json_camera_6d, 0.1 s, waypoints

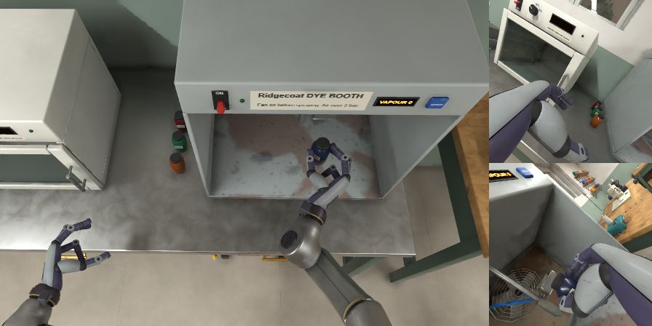R 198 -28 926, -19 -87 46, 98 -18 7, 40, tips 16 22 137, 25 78 138, 6 78 138, -11 27 71. L -387 199 951, 72 -33 61, 61 72 -33, 85, tips 16 0 137, 27 -102 138, 6 -102 138, -11 -31 88. Camera 1123, -1 -42 -91
{"right": {"position": [0.198, -0.028, 0.926], "rotation": [-0.020, -0.461, -0.887, 0.982, -0.177, 0.070], "gripper": 0.040, "thumb": [0.016, 0.022, 0.137], "index": [0.025, 0.078, 0.138], "middle": [0.006, 0.078, 0.138], "ring": [-0.011, 0.027, 0.071]}, "left": {"position": [-0.387, 0.199, 0.951], "rotation": [0.331, -0.613, -0.718, 0.611, 0.719, -0.332], "gripper": 0.085, "thumb": [0.016, 0.000, 0.137], "index": [0.027, -0.102, 0.138], "middle": [0.006, -0.102, 0.138], "ring": [-0.011, -0.031, 0.088]}}

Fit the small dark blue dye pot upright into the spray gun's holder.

{"right": {"position": [0.199, -0.047, 0.904], "rotation": [-0.019, -0.460, -0.888, 0.982, -0.176, 0.070], "gripper": 0.025, "thumb": [0.019, 0.056, 0.126], "index": [0.023, 0.059, 0.132], "middle": [0.005, 0.060, 0.130], "ring": [-0.011, 0.027, 0.072]}, "left": {"position": [-0.387, 0.199, 0.951], "rotation": [0.333, -0.610, -0.719, 0.605, 0.723, -0.333], "gripper": 0.085, "thumb": [0.016, 0.000, 0.137], "index": [0.028, -0.102, 0.138], "middle": [0.005, -0.102, 0.138], "ring": [-0.011, -0.030, 0.088]}}
